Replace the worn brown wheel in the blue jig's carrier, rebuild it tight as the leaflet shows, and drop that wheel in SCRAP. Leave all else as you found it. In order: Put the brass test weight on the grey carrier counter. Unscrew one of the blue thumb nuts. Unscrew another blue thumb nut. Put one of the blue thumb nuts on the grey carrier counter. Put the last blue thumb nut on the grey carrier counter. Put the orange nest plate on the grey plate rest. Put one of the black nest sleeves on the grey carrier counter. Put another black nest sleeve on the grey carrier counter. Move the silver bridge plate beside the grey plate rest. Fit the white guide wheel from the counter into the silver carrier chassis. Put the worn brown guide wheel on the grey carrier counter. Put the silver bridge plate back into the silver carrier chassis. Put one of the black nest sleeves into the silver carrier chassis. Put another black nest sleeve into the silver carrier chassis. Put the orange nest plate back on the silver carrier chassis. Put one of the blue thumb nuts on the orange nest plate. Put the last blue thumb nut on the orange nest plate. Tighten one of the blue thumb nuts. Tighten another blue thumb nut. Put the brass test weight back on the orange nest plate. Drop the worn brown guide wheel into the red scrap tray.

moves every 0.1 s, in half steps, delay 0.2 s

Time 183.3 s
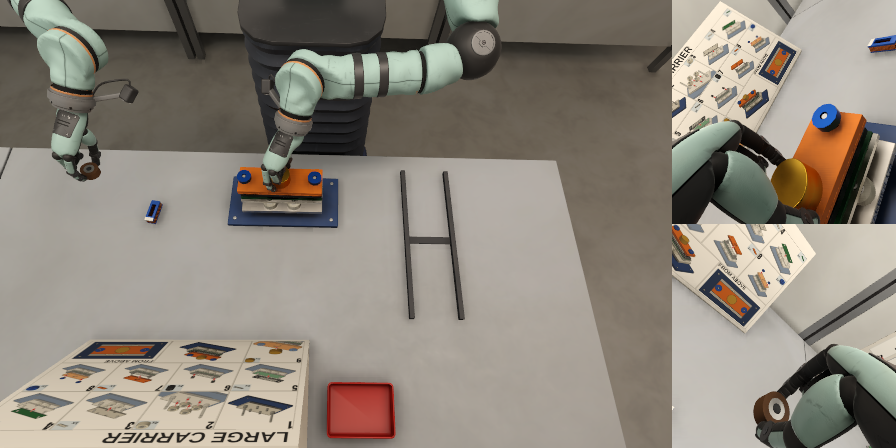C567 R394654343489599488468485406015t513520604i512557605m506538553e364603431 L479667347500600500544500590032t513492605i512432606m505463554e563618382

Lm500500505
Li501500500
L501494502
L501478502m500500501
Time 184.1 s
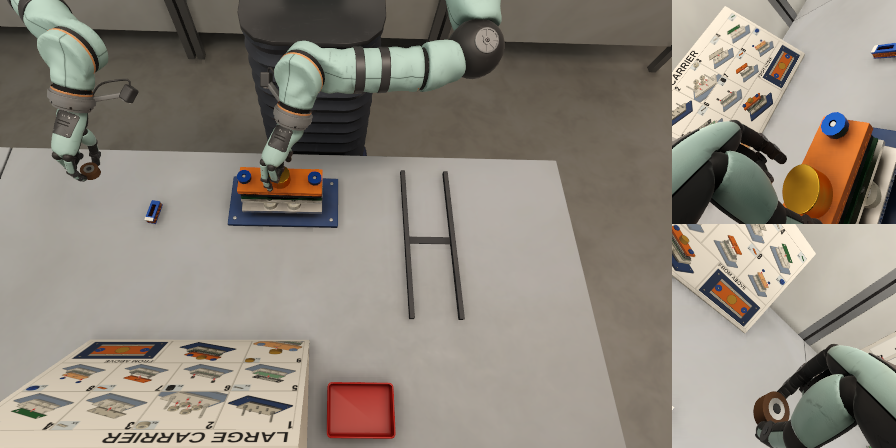C567 R394654343489599488468485406015t513520604i512557605m506538553e364603431 L479661347500600500544500590040t513497605i513425606m505464562e563617381

L577472520502506501500
L597480526502512501500
L606486528500518500500
L601490527500518500500
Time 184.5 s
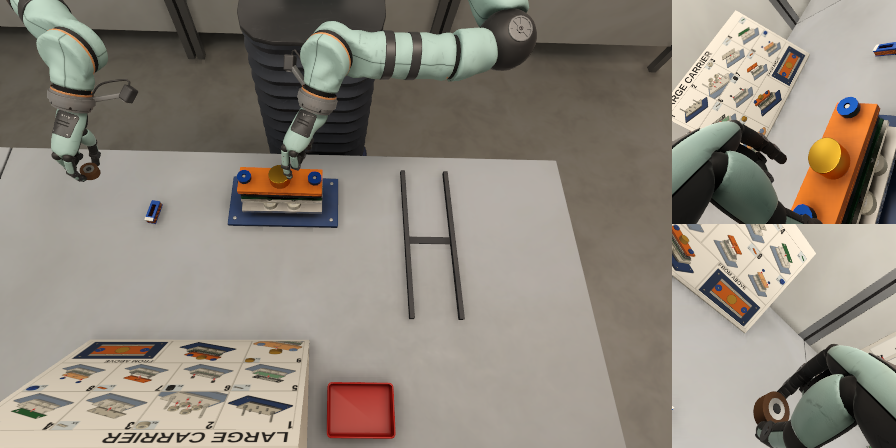C567 R394654343489599488468486406015t513520604i512557605m506538553e364603431 L492655351500600500547500588040t513497605i513425606m505464562e575612381

L588492525502514501500
L567496520502510499500
L544498512501506498500
L521498506
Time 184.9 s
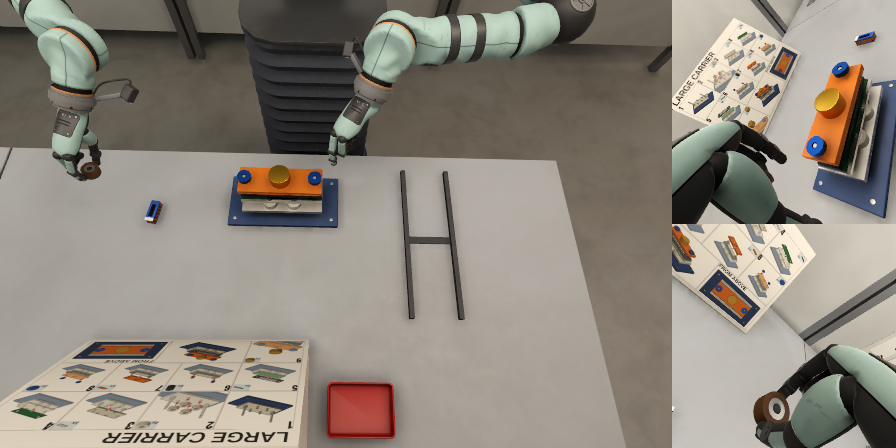C567 R394654343489599488468485406015t513520604i512557605m506538553e364602431 L512653356499600500557501582040t513497605i513425606m505464562e597607391

L507498504
hold
hold
hold
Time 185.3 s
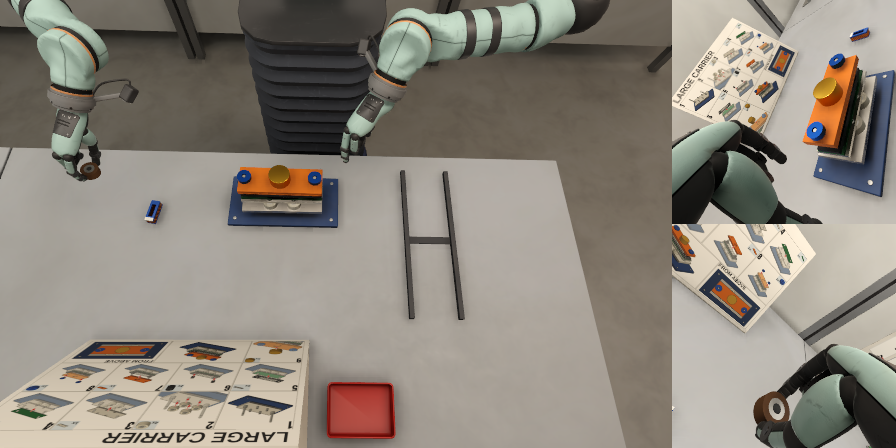C567 R394654343489599488468485406015t513520604i512557605m506538553e364603431 L516653357500600500559500581040t513497605i513425606m505464562e602605394

hold
B500501502
B502502509
B504504520
B505506530
B506508539
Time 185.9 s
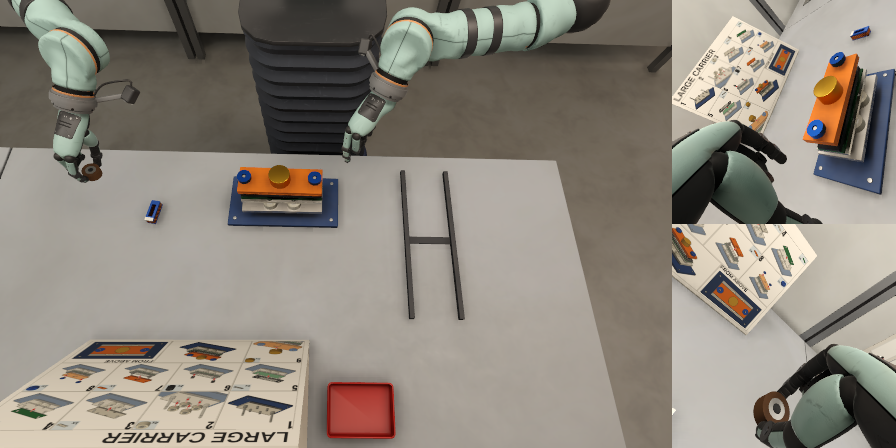C567 R395654342489599488469485406015t513520604i512557605m506538553e365603429 L518653357500600500558500582040t513497605i513425606m505464562e604605395

B508511548
B510513556
B510514563
B511515569
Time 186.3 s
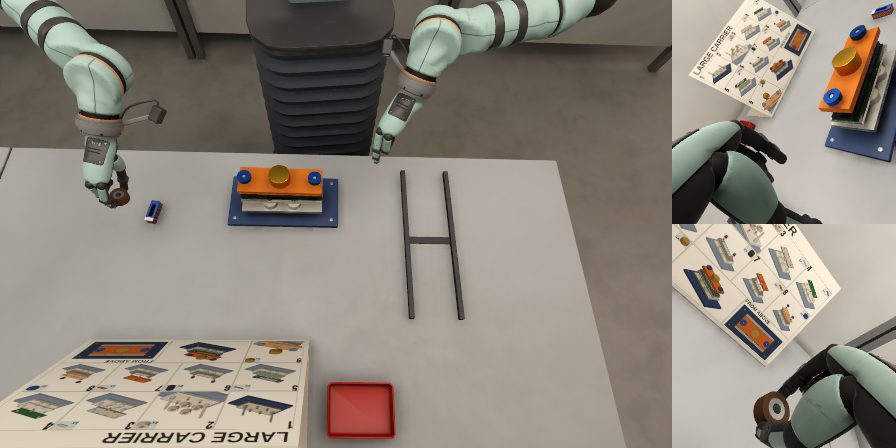C567 R413654328491599487481486403015t513520604i512557605m506538553e372603411 L533653358500600500547500588040t513497605i513425606m505464562e614605406

B512516573
B512517575
B513517577
B513517578
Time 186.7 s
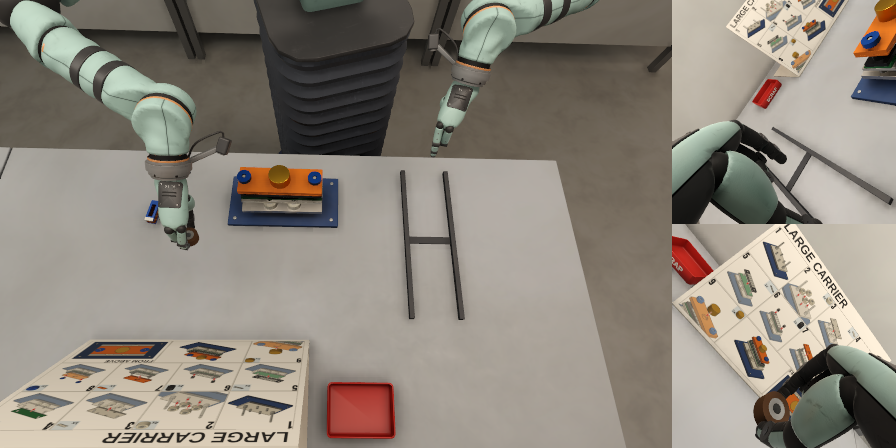C567 R448654309493599485501486401015t513520604i512557605m506538553e391603382 L559653363500600500528500596040t513497605i513425606m505464562e628605427

B512517576
B512516573
B511515569
B510514563
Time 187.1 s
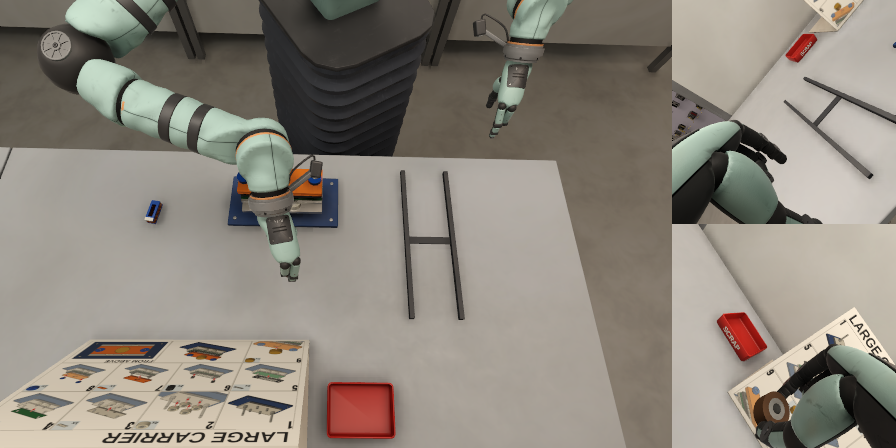C567 R492654297497599484525486404015t513520604i512557605m506538553e419603354 L587653376500600500504500600040t513497605i513425606m505464562e638605454

B510513557
B508511550
B507509541
B506507532
